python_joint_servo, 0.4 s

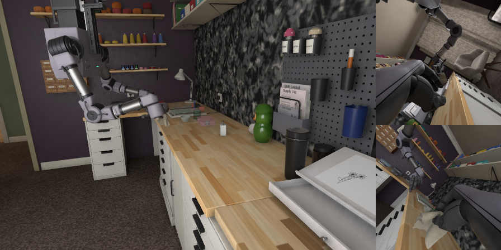R joints 13 -4 94 76 -90 -79, 467 -4 194, 10 68 -73, -4 74 68, 0, tips 15 41 123, 21 55 125, 5 55 125, -12 42 59, -28 39 53. L joints -20 48 100 136 -61 -124, 343 262 155, 47 -61 -64, 5 74 -67, 19, tips 15 -30 124, 22 -63 126, 5 -64 125, -11 -40 66, -27 -38 59. Torso joints 592. Base. Camera 660 -1365 495, -2 97 -26, 100 2 -4
right.servo_j([0.221, -0.062, 1.644, 1.324, -1.575, -1.378])
right.gripper.move(0.000)
right.move_thumb(0.015, 0.041, 0.123)
right.move_index(0.021, 0.055, 0.125)
right.move_middle(0.005, 0.055, 0.125)
right.move_ring(-0.012, 0.042, 0.059)
right.move_little(-0.028, 0.039, 0.053)
left.servo_j([-0.356, 0.841, 1.753, 2.371, -1.065, -2.169])
left.gripper.move(0.019)
left.move_thumb(0.015, -0.030, 0.124)
left.move_index(0.022, -0.063, 0.126)
left.move_middle(0.005, -0.064, 0.125)
left.move_ring(-0.011, -0.040, 0.066)
left.move_little(-0.027, -0.038, 0.059)
torso.move(0.592)
base.move(0.000, 0.000, 0.000)

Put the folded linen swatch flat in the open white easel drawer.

right.servo_j([0.278, -0.078, 1.684, 1.135, -1.755, -1.207])
right.move_thumb(0.016, 0.043, 0.122)
right.move_index(0.021, 0.052, 0.124)
right.move_middle(0.005, 0.055, 0.124)
right.move_little(-0.027, 0.040, 0.052)
left.servo_j([-0.355, 0.841, 1.752, 2.369, -1.067, -2.168])
left.move_thumb(0.015, -0.031, 0.124)
left.move_ring(-0.012, -0.040, 0.065)
